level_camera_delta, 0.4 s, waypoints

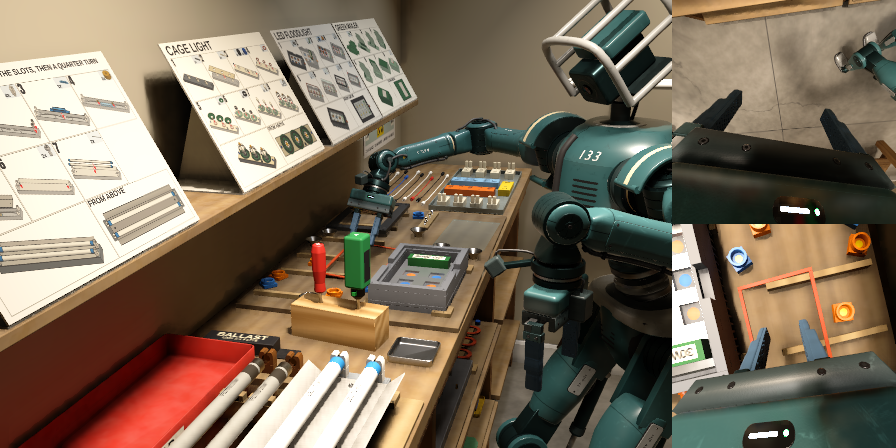R 50 589 1823, -29 85 -44, -93 -13 36, 42. L 286 492 945, 1 100 0, 62 0 78, 110. Base. Camera 675, -1 29 96, 100 2 0

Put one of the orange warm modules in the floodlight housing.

R406520521497504494511 L500500500 B500500500
